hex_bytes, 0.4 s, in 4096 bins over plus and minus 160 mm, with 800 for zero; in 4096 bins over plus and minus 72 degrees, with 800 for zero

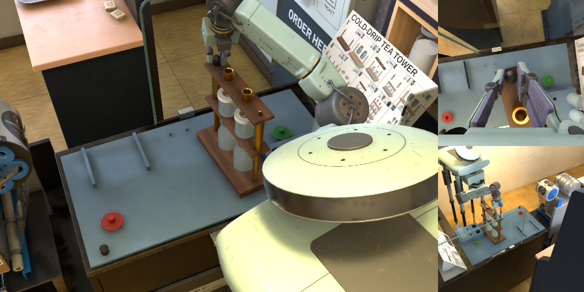R -6 793 1041, -9 92 37, 97 0 24, 21. Base. Camera 1111, 0 74 67, 100 0 0

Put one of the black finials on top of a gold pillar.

8008008008038088049DF800800800
